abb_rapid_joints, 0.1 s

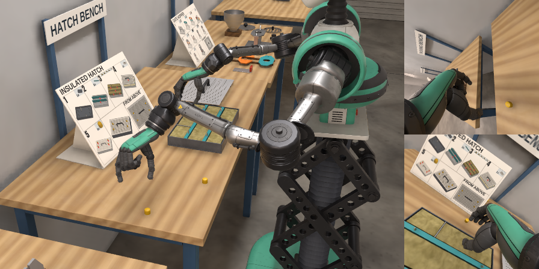R joints 50 46 -60 113 30 -67 62, 523 -102 117, 10 16 -98, 99 4 11, 50, tips 15 16 124, 21 79 126, 4 83 125, -13 83 122, -28 85 110. L joints 34 65 -33 103 24 -87 50, 498 476 139, -13 35 -93, -85 -52 -7, 44, tips 15 -6 124, 15 -87 126, 6 -44 74, -10 -40 66, -21 -39 59. Torso joints 306. Base. Camera 61 1415 831, 22 -85 -48, -96 -26 1
T_ROB_R: MoveAbsJ [50.4,45.7,-59.6,112.6,30.2,-66.7,62.1], vmax, fine, tool0;
T_ROB_R: g_MoveTo 50.0;
T_ROB_R: Set_thumb [14.7,15.7,124.4];
T_ROB_R: Set_index [20.7,78.7,125.5];
T_ROB_R: Set_middle [3.8,82.6,125.0];
T_ROB_R: Set_ring [-12.5,82.8,121.9];
T_ROB_R: Set_little [-27.7,85.3,109.6];
T_ROB_L: MoveAbsJ [33.9,65.5,-32.7,103.0,24.4,-86.6,49.7], vmax, fine, tool0;
T_ROB_L: g_MoveTo 44.3;
T_ROB_L: Set_thumb [14.9,-6.1,124.2];
T_ROB_L: Set_index [15.3,-87.4,125.7];
T_ROB_L: Set_middle [6.1,-43.5,73.8];
T_ROB_L: Set_ring [-9.8,-40.3,65.8];
T_ROB_L: Set_little [-21.5,-38.7,59.5];
Set_torso [306.0];
Set_base [0.0,0.0,0.0];

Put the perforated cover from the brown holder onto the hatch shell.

T_ROB_R: MoveAbsJ [49.2,54.8,-57.9,114.8,33.8,-60.4,57.5], vmax, fine, tool0;
T_ROB_R: g_MoveTo 38.2;
T_ROB_R: Set_thumb [14.7,20.6,124.4];
T_ROB_R: Set_index [20.7,73.7,125.4];
T_ROB_R: Set_middle [3.8,74.3,124.9];
T_ROB_R: Set_ring [-12.5,74.2,121.8];
T_ROB_R: Set_little [-27.7,74.9,109.5];
T_ROB_L: MoveAbsJ [34.0,65.5,-32.7,103.0,24.4,-86.7,49.7], vmax, fine, tool0;
T_ROB_L: g_MoveTo 44.0;
T_ROB_L: Set_thumb [14.9,-5.4,124.2];
T_ROB_L: Set_index [15.3,-87.6,125.8];
T_ROB_L: Set_middle [6.1,-43.5,73.9];
T_ROB_L: Set_ring [-9.9,-40.3,65.5];
T_ROB_L: Set_little [-21.4,-39.2,59.4];
Set_base [0.0,0.1,0.0];
